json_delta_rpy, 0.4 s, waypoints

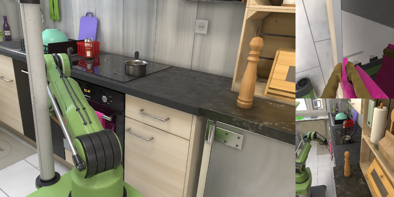R 454 745 508, 38 -42 -82, 93 17 34, 1. Camera -431 -527 1312, 76 54 -36, 59 -81 5

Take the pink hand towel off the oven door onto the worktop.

{"arm": {"position": {"x": -40.9, "y": -29.0, "z": 13.1}, "rotation": {"roll": 7.5, "pitch": 6.3, "yaw": 23.9}, "grip": 0.00}}
